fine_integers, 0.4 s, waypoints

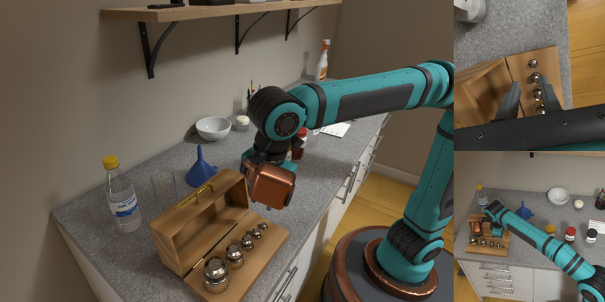R 424 539 118, 5 0 -100, -100 -1 -5, 31. Camera 212 925 530, 54 -65 -53, -78 -63 -1
42430,53886,11803,-22030,21916,-506,3067

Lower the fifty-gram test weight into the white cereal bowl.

41889,53342,3902,-22182,22268,46,3067
